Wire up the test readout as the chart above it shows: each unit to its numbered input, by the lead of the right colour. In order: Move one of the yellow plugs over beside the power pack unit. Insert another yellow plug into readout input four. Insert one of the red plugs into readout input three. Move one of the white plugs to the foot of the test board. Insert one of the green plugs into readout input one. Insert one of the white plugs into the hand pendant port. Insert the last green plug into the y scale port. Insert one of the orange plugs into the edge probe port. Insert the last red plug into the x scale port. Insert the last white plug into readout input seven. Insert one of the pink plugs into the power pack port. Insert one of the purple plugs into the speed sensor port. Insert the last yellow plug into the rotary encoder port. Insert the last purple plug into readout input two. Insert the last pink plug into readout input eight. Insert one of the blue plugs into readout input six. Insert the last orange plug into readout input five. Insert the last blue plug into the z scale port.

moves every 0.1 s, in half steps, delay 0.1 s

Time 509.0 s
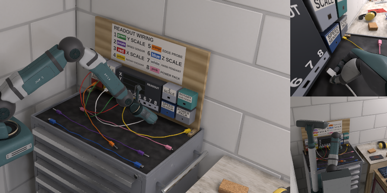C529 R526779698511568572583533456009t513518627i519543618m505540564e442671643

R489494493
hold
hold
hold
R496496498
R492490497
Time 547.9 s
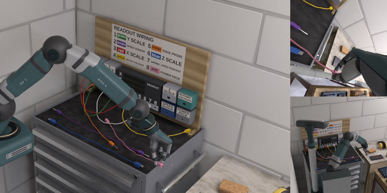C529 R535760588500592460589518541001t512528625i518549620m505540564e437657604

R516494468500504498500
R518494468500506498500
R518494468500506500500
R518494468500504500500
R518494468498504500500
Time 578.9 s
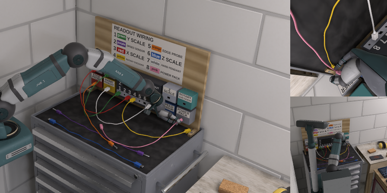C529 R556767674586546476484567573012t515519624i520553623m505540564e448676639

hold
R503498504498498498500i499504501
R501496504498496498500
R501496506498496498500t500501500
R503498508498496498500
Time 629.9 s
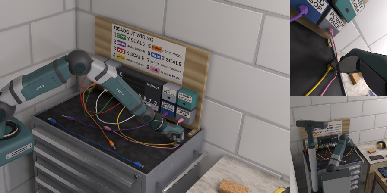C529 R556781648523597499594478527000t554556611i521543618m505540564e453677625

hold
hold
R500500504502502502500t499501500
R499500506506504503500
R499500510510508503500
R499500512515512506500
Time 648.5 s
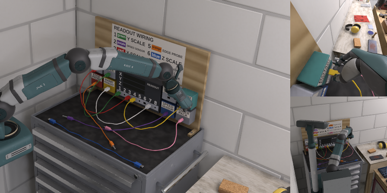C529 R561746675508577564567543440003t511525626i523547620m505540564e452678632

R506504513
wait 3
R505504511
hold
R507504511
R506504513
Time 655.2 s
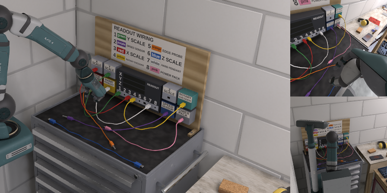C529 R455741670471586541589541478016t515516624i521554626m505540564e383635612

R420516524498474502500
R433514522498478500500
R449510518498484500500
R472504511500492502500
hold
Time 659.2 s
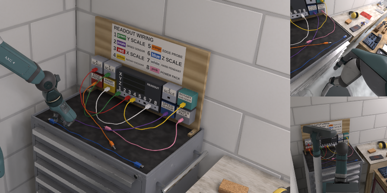C529 R440744619475587543585541467016t515516624i521554626m505540564e363635573

B500500416
B500500418
B500500421
B500500424
B500500427
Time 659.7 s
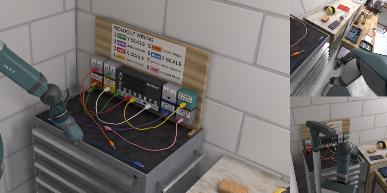C529 R452744587491587549569541440016t515516624i521554626m505540564e364635570

B500500432
B500500436
B500500441
B500500447
B500500453
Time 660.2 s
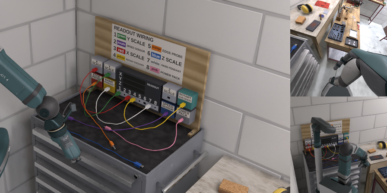C529 R454744563502587550553541426016t515516624i521554626m505540564e364635567

B500500459
R500500500 B500500466
B500500473
B500500480
B500500487
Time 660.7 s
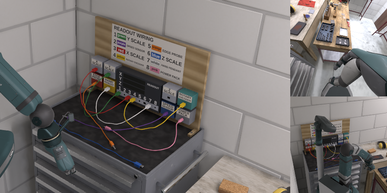C529 R453744550508587549544541420016t515516624i521554626m505540564e364635565

R500500502
B505500499
B515500500
B527500501
B538500501
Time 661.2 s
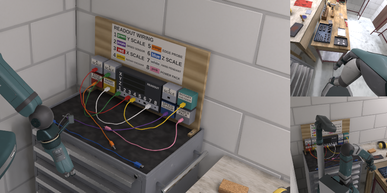C529 R456744549509587549543541419016t515516624i521554626m505540564e370635564

B547500501
B554500500
B560500500
B564500500
B566500501
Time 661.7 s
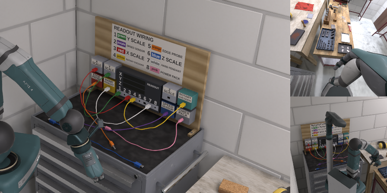C529 R485744545509587549543541420016t515516624i521554626m505540564e400635560

B565500501
B562500500
B556500500
B549500500
B539500500
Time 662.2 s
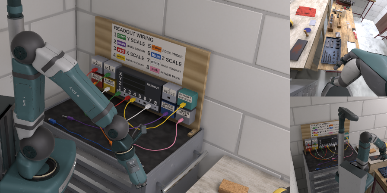C529 R518745540509587549543541420016t515516624i521554626m505540564e432635555

B529500500
B518500500
hold
hold
R498498504500498500500 B500500500
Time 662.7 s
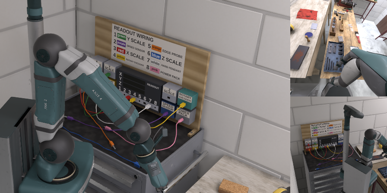C529 R528744538509587549543541420016t515516624i521554626m505540564e440635553

R503500521500492500500
R509502543500486500500
R507502571500476500500
R505500593500470500500
R505500605500466500500
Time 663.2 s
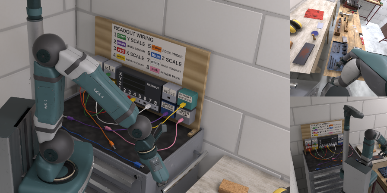C529 R529745549502587549554541426016t515516624i521554626m505540564e440635553

R503500607500464500500
R498500611500464500500
R492500610500466500500
R488502611500466500500
R482502611500466500500
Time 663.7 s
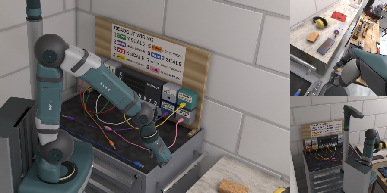C529 R528745575486587547575540447016t515516624i521554626m505540564e443635553

R476502610502466498500
R470504611502466498500
R466504609502466500500
R465506606500468500500
R461506606500468500500
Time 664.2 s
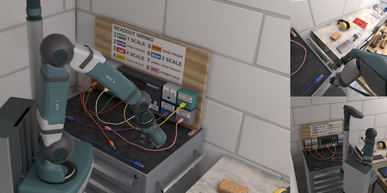C529 R520746605471588539588540476016t515516624i521554626m505540564e447635555

R457506603500468500500
R451506601500468500500
R448506596502468498500
R442506594502470498500
R434508591500470500500
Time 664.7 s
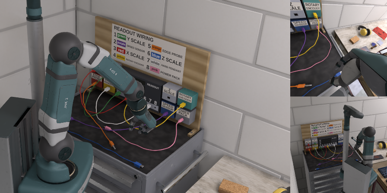C529 R508748629461588528592540503016t515516624i521554626m505540564e452636562

R431510588500468500500
R429512586500468500500
R427512584500468500500
R427512584500470498500
R427514584500470498500
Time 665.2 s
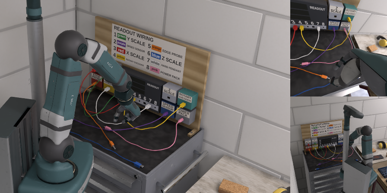C529 R490751650455588514587539529016t515516624i521554626m505540564e454638572

R425516581500470498500
R422518577500470498500
R422520575498472500500
R420522575498472500500
R420524573500474498500
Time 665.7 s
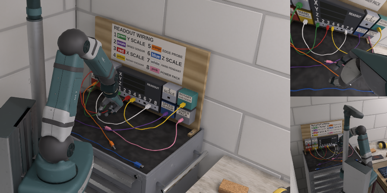C529 R471757669454589500577539551016t515516624i521554626m505540564e454643587

R421526569500476498500
R421526567500478500500
R421530567500478500500
R421536565500480500500
R424546561500482500500
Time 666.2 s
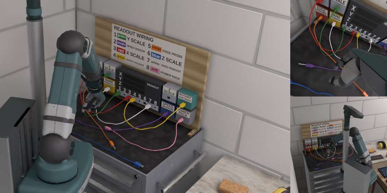C529 R452764685456589490565540564016t515516624i521554626m505540564e449651603

R431554554500484500500
R451552538500490500500
R471544523502494500500
R487526508502498500500
hold
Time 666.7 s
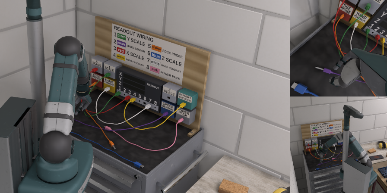C529 R439776695457589485558540571016t515516624i521554626m505540564e445661614

hold
R500500500
Rt500496500i500498499
Rt500494500
Ri500498499
Ri500498499
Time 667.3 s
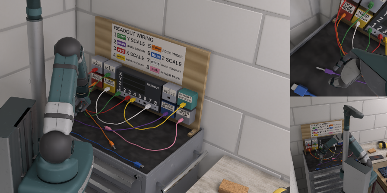C529 R439777695457589485558540571020t515511624i521552625m505540564e445661614

Ri500498499
Rt500499500i500498499
Ri500498499
Ri500499499
Ri500499499
Ri500499499
Ri500498498
hold
Ri500498498
Ri500497497
R502504498
R504510499i499498498
R504512497
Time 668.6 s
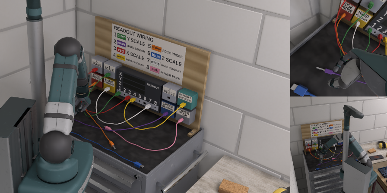C529 R440777695457589485558540571017t515509624i521544618m505540564e445661614

R504512497
R504512497
R502512498
R500512500
R500510500
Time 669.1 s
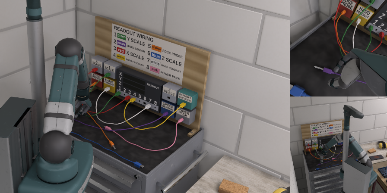C529 R440781695457589485559540571017t515510624i520543618m505540564e446663616

hold
hold
hold
R498502502
R498504502
hold
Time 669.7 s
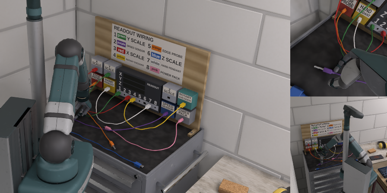C529 R440782695457589485559540571017t515510624i520543618m505540564e446663616

hold
R500500500
hold
Rt500515500i501502502
Rt497509501
Rt497509501i501502502
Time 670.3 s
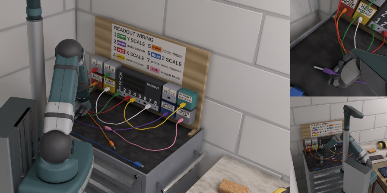C529 R440782695457589485559540571009t514518625i521545619m505540564e446663616

Rt499509501i500502502
Rt500510501i500502502
Rt501512500i499503502
Rt502514499i500505503
Rt503514498i500507503
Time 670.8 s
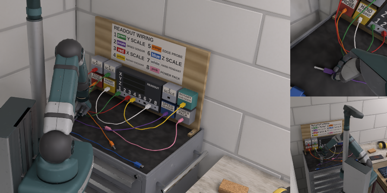C529 R440782695457589485559540571000t513531626i520546621m505540564e445663616

Rt504518496i501508504
Rt504520494i501508503
Rt504521494i502507503
Rt505521493
Rt505520493i501504502
